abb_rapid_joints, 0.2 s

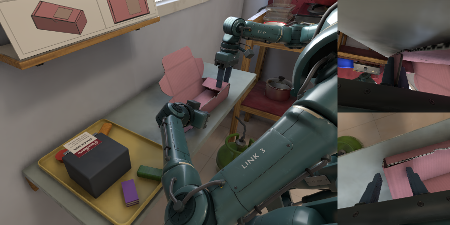R joints 59 36 -62 107 -106 95 -120, 431 -110 58, -1 18 -98, -4 98 18, 50. L joints 28 49 -49 106 106 -49 114, 398 70 22, 4 -89 -46, 100 4 1, 2. Torso joints 327. Base. Camera 68 621 475, 54 -61 -58, -76 -65 -2
T_ROB_R: MoveAbsJ [59.3,36.0,-62.4,106.6,-106.0,95.1,-119.5], vmax, fine, tool0;
T_ROB_R: g_MoveTo 50.5;
T_ROB_L: MoveAbsJ [28.1,48.6,-49.5,106.4,105.8,-49.0,114.0], vmax, fine, tool0;
T_ROB_L: g_MoveTo 2.5;
Set_torso [326.9];
Set_base [0.0,0.0,0.0];

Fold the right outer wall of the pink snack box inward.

T_ROB_R: MoveAbsJ [59.4,35.8,-62.6,106.3,-106.2,95.4,-119.5], vmax, fine, tool0;
T_ROB_R: g_MoveTo 50.3;
T_ROB_L: MoveAbsJ [27.9,48.4,-49.5,106.1,106.0,-49.2,113.6], vmax, fine, tool0;
T_ROB_L: g_MoveTo 0.0;
Set_base [0.1,0.0,0.0];
